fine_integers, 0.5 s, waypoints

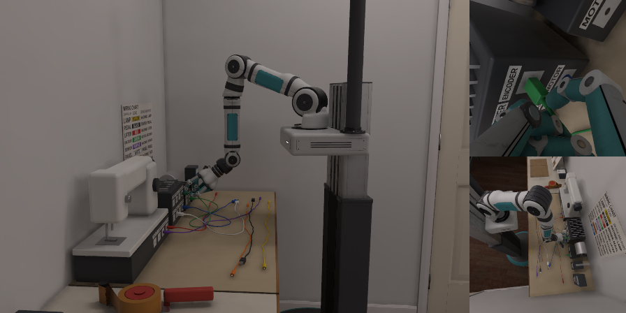R 565 -179 103, 77 3 -63, -54 56 -63, 26, tips 0 25 112, 11 -4 134, -16 -18 79, -9 11 134, -27 -8 147. Base. Camera 384 1657 561, -1 -99 -15, -100 1 0
56523,-17921,10341,-10942,20240,-4789,2603,0,2519,11151,1093,-392,13423,-1553,-1788,7869,-871,1118,13386,-2676,-847,14658,0,0,0

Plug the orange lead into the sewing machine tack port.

55254,-16954,11593,-10937,20232,-4787,3108,0,2740,10751,1675,-535,13780,-1452,-1792,8018,-1082,1530,13725,-2686,-839,14653,1,-2,3
